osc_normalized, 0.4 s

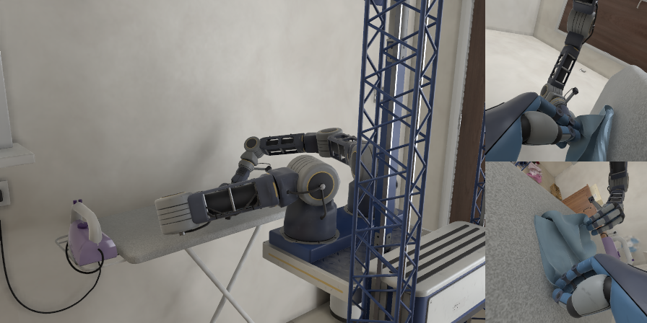R 779 -60 892, 17 15 -97, -50 86 5, 1, tips 13 36 101, 17 48 104, 4 50 104, -10 48 103. L 665 46 934, 36 -65 -67, -18 66 -73, 0, tips 11 -35 105, 18 -41 105, 4 -39 106, -10 -38 103. Camera -619 1012 1498, 76 -60 -25, -62 -79 0

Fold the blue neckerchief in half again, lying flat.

[-0.010, 0.015, -0.002, 0.000, 0.000, 0.000, 1.00, -0.001, 0.007, -0.003, 0.000, 0.000, 0.000, 0.000, -0.007, 0.001, 0.000, -0.008, 0.000, 0.000, 0.000, 0.000, 0.000, 0.000, 0.000, 1.00, 0.000, 0.000, 0.000, 0.000, 0.000, 0.000, 0.000, 0.000, 0.000, 0.000, 0.000, 0.000]
